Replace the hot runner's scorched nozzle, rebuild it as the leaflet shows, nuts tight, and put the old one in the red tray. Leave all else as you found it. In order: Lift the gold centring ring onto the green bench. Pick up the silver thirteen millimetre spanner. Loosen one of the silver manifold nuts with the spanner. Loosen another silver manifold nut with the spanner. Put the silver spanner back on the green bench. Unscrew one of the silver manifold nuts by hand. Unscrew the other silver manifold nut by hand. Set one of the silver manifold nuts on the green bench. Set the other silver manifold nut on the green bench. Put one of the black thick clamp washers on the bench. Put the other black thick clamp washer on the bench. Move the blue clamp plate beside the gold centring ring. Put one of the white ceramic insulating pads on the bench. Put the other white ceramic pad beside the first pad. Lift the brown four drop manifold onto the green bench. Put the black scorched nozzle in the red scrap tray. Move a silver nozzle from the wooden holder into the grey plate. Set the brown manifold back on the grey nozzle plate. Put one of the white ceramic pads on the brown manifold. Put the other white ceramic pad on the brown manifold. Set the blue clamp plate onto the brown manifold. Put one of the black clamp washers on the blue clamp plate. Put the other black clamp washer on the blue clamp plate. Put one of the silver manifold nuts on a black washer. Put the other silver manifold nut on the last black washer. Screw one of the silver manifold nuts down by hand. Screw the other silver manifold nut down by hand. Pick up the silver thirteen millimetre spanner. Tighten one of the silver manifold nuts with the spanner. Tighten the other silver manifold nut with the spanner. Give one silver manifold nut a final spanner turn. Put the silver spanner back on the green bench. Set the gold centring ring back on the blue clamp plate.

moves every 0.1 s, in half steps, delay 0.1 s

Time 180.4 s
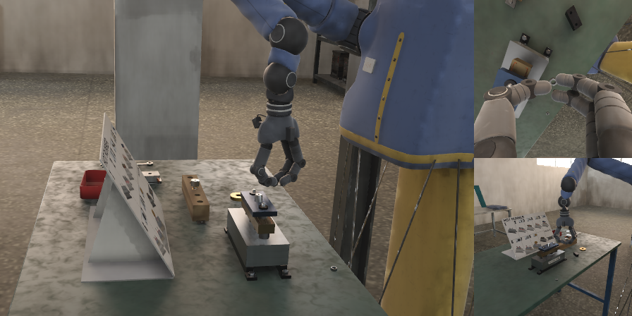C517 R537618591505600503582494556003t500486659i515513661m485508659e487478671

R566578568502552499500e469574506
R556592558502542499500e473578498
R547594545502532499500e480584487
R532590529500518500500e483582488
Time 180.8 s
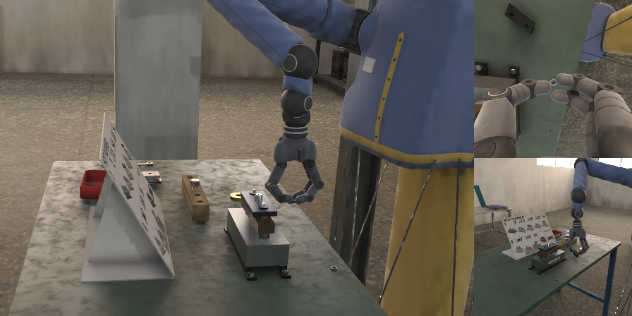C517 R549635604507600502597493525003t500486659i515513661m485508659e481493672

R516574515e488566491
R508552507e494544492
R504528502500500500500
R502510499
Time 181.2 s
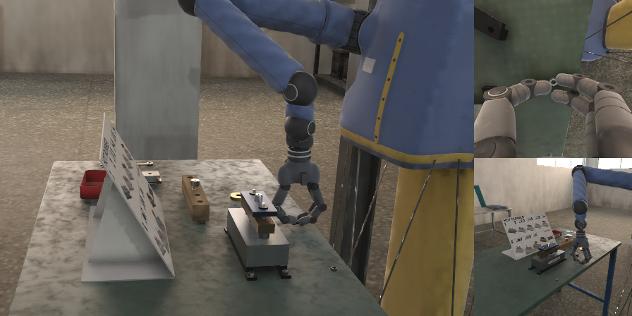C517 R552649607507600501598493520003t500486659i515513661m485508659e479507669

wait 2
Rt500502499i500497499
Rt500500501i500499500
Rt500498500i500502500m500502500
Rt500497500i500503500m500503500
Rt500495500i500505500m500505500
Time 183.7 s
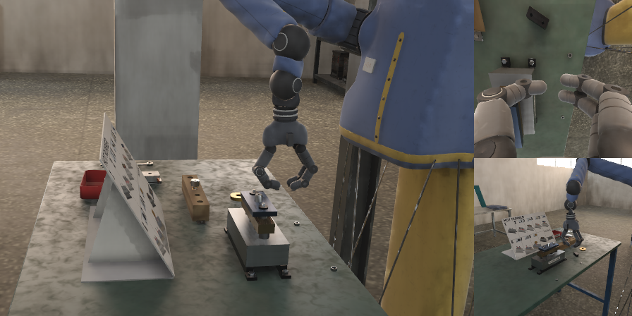C517 R539619594507600501598493520021t500478658i515521660m485521660e482485676

R426458423e514482485
R431470429e513490480
R448488444e509502478
R468500464e506508481
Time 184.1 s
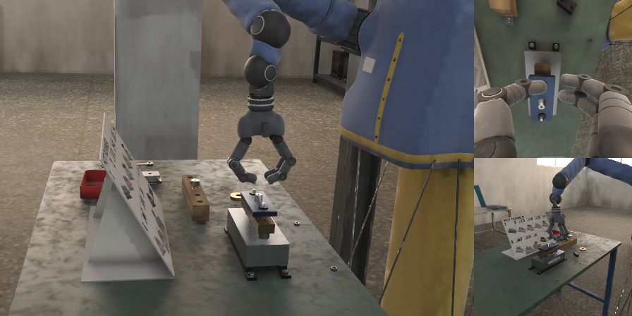C517 R523612579508600502598492520021t500478659i515521660m485521660e485481673

R486504485e501508492
Re499504498
hold
R503498498
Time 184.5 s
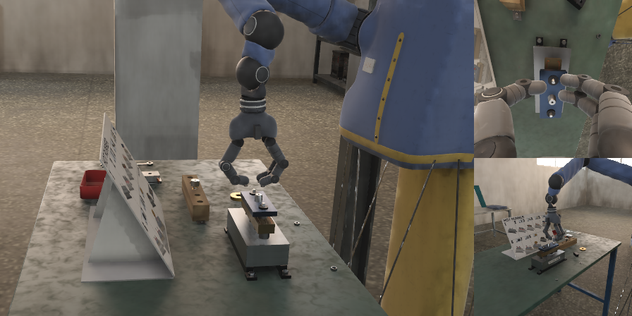C517 R520612576507600501598493520021t500478659i515521660m485521660e486481670

R503502498
R503514498
R503526500
R503528500
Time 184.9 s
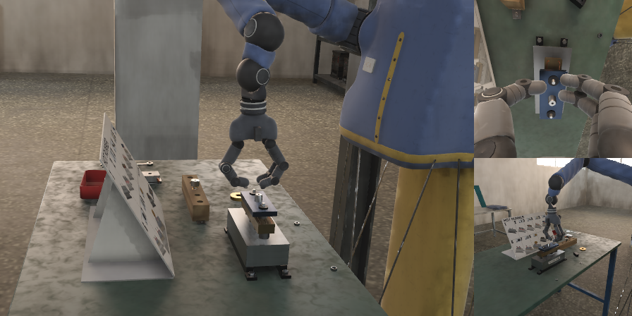C517 R520614576507600501598493520021t500478659i515521660m485521660e486482670

R502522499
hold
hold
R504500499t500504501i500496500m500496500
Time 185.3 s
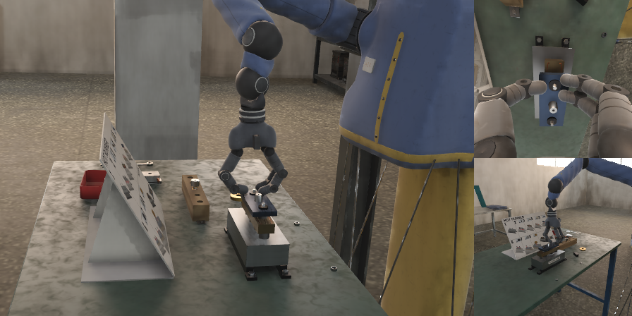C517 R520618576507600501598493520020t500478658i515521660m485521660e485485669

Rt500505501i500495500m500495500
Ri500495500m500495500
Rt500503501i500495500m500495500
Rt500502501i500495500m500495500
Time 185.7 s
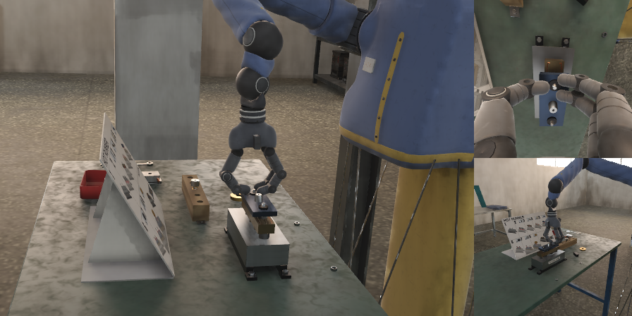C517 R520618576507600501598493520010t500483658i515516660m485516660e485485669

Rt500502501i500495500m500495500
Rt500499499i500499499m500499499
Rt500501498i500498498m500498498
Rt500503498
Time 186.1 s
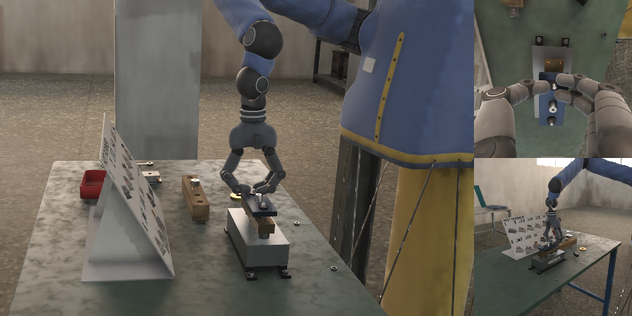C517 R520618576507600501598493520009t500483658i515514660m485514661e485485669

Rt500503499
Rt500504499i500497499m500497499
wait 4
R503496500
R503490500
R503484500
R503478500
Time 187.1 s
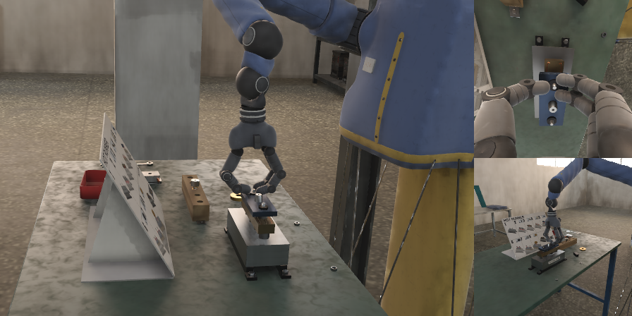C517 R520618576507600501598493520008t500483658i515514660m485514661e485485669

R503478500
R503482500
R503490498
R503496498
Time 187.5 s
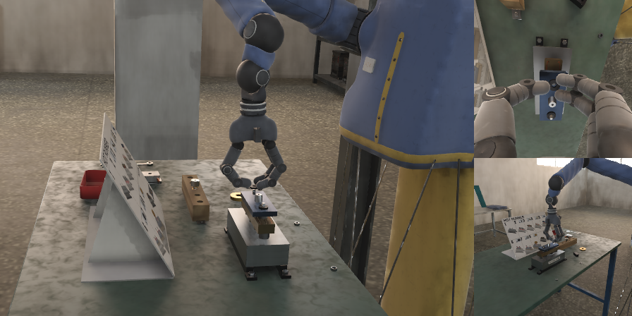C517 R520614576507600501598493520008t500483658i515514660m485514661e485483670

hold
hold
R514486505
R528478514e503484508
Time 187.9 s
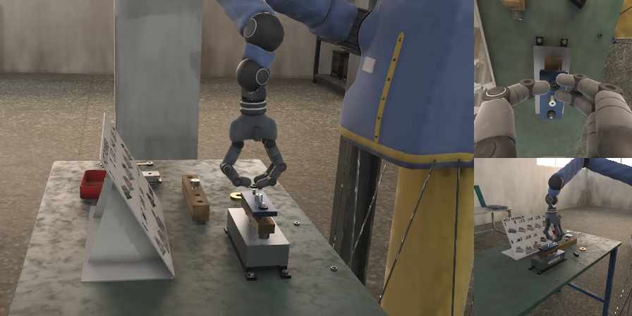C517 R520614576507600501598493520008t500483658i515514660m485514661e486482670

R557490529e500490507
R585514543e496510501
R596540548e493528490
R595558549i500496498m500496498e493544480
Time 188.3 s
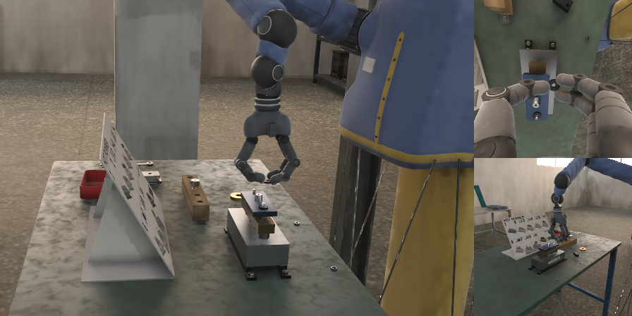C517 R531613581506600501598493520008t500483658i515514660m485514661e486481671

R587574545e492554473
R579584541e493564468
R567594535e493574465
R556600528e497582462
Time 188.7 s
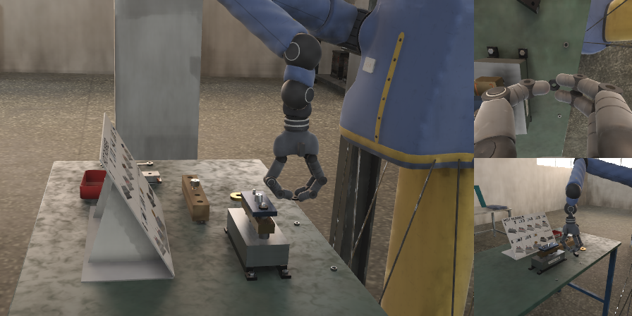C517 R548627591506600501598494520008t500483658i515514660m485514661e485491665

R537592519e497578470
R519576508e497564480
R507550502
R504530502
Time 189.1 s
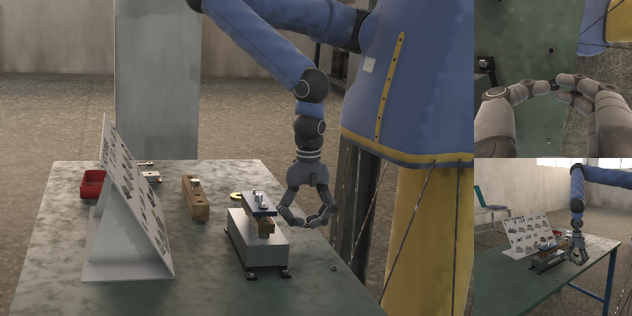C517 R556645595507600502598493520008t500483658i515514660m485514661e484506658

hold
R503502500
hold
hold
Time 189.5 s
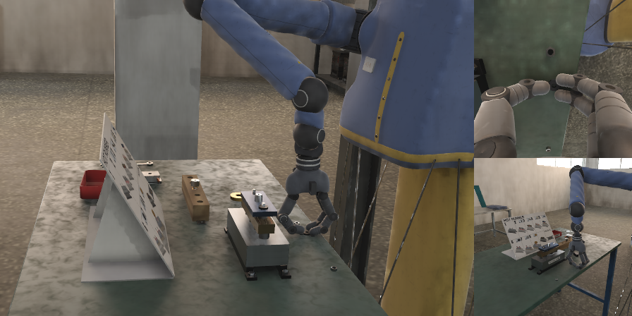C517 R557650595507600501598493520008t500483658i515514660m485514660e484509658

Rt500502500i500498499m500498499
Rt500499500i500499500m500499500
Rt500498500i500502500m500502500
Rt500497500i500503500m500503500
Rt500495501i500505500m500505500
Rt500492502i500507500m500508500
R502500499t500492502i500506500m500508500
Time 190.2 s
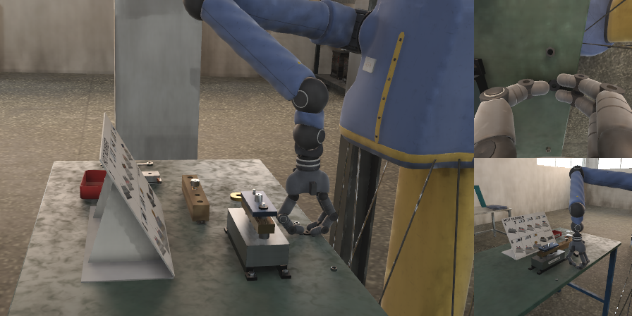C517 R557651595507600501598493520012t500482657i515517660m485516660e484509658

Rt500493502m500504500
Rt500494503i500501500m500501500
Rt500494503m500499500
hold
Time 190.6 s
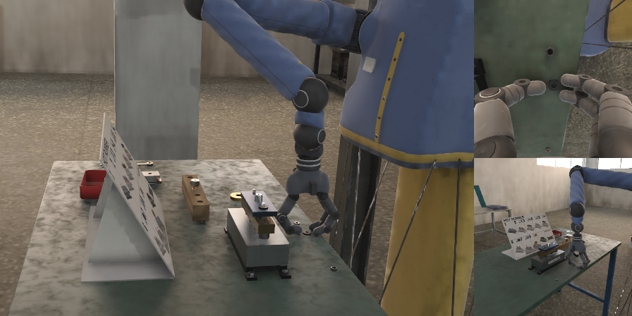C517 R557651595507600501598493520024t500476657i515522660m485523660e484509658

Rt500495503
hold
Rt500496504
hold
R502494499
R502480499
R500456497t500501500i500499500m500499500
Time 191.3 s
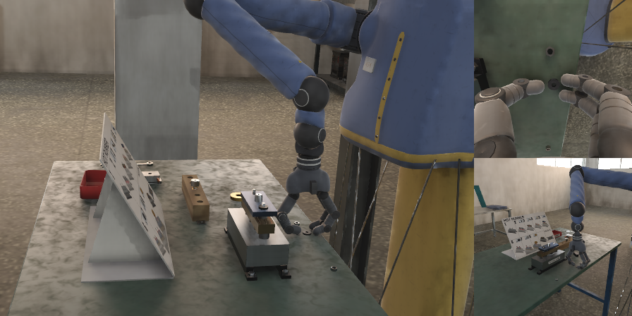C517 R557650595506600501598494520027t500473660i515522660m485522660e484508658

R499428496t500506497i500497499m500497499e502448519
R494406489t500509495i500495498m500495498e504430525
R489394478t500502499i500499500m500499500e506422528
R478392464t500500501i500501501m500501501e509426526
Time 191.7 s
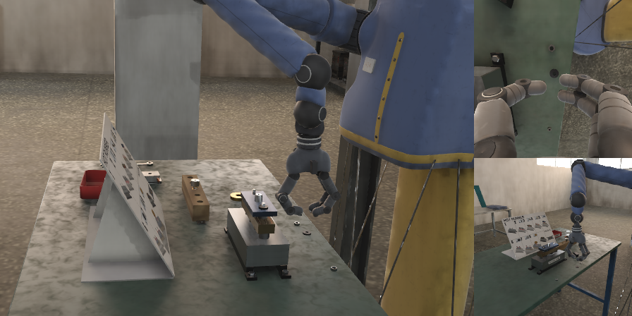C517 R556634594507600501598493520018t500479657i515519659m485519659e485498661

R464402449e513436518
R452418433e515450506
R441434419i500501500m500501500e518462494
R435456411e520478480
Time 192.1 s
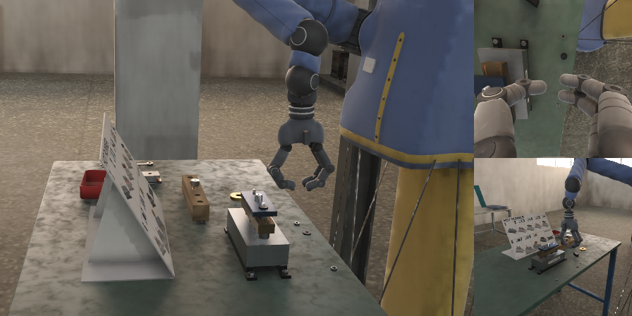C517 R547615582507600501598493520020t500478659i515520660m485520660e488484665

R433476408
R433490408
R435502411
R446508423
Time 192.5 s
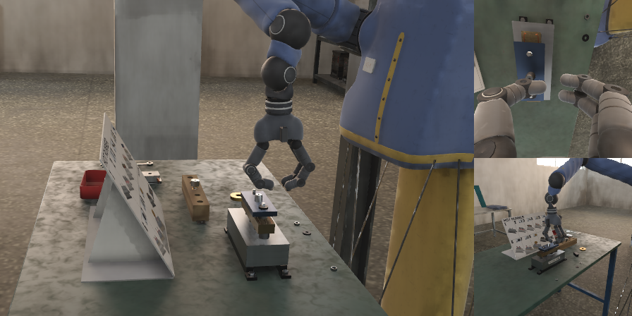C517 R532610564508600502598492520021t500477659i515521660m485521660e492481659

R462510446
R481506472e510506483
R494502489
R500498497
